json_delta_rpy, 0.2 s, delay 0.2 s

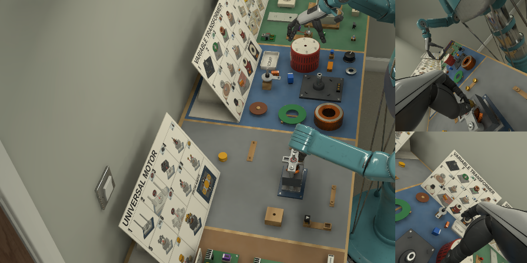R 419 -209 1048, 0 0 -100, 100 0 0, 96, tips 15 -12 123, 21 106 124, 4 106 125. L 366 290 999, 14 -5 -99, -3 100 -5, 5, tips 15 -32 124, 16 -60 125, 7 -45 63. Base. Camera 262 1402 2280, 25 -65 -72, -96 -26 -10

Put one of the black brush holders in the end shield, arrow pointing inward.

{"left": {"position": {"x": -0.9, "y": -0.4, "z": -2.8}, "rotation": {"roll": 0.2, "pitch": 0.2, "yaw": 0.0}, "grip": 0.00}}
